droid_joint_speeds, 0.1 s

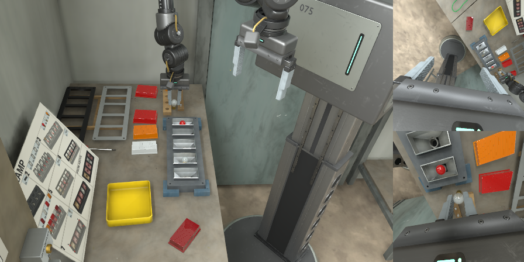R joints 19 90 -100 116 -10 -26 45, 108 -533 104, 0 0 -100, 76 -66 0, 24. L joints 137 -4 -97 118 -55 36 -139, 314 -39 541, 0 0 -100, 0 -100 0, 110. Torso joints 945. Base. Camera 890 315 967, -55 -51 -66, -71 70 6

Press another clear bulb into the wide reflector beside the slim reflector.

[0.24, -0.36, 0.28, 0.38, -0.74, -0.61, 0.61, 0.84, 0.00, 0.01, 0.00, 0.01, 0.00, 0.00, 0.00, 0.00, 0.000, 0.000, 0.000, 0.00]
